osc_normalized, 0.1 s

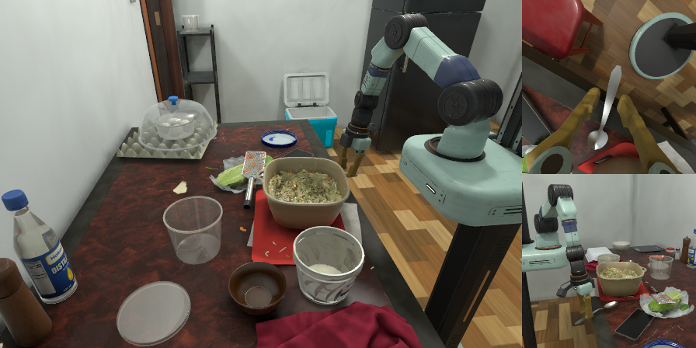R 184 -265 770, 11 -2 -99, -32 95 -6, 30. Camera 534 583 1281, -8 -85 -51, -100 10 -1

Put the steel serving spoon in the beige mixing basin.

[-0.023, -0.008, -0.041, -0.003, -0.014, 0.005, 0.40]
